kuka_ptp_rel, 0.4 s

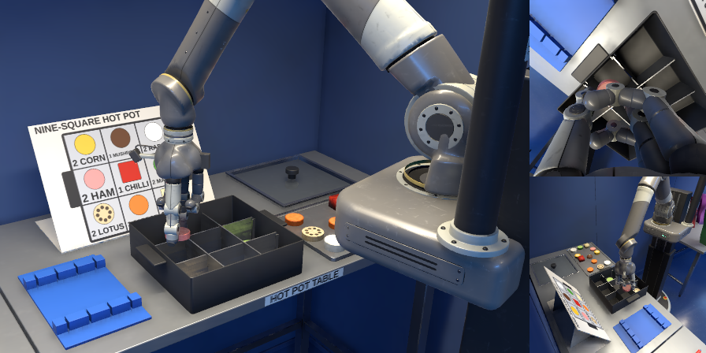R joints -9 42 1 104 -7 40 54, 583 102 129, -3 4 -100, 53 -84 -5, 48, tips 0 -52 188, 30 -26 120, 0 20 191, -30 -25 120. Torso joints 925. Base. Camera -329 878 725, 61 -70 -38, -75 -67 3

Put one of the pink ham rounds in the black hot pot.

PTP_REL {A1 -0.21, A2 2.71, A3 0.01, A4 -0.76, A5 0.76, A6 -2.29, A7 0.63}
GRIP(33.7)
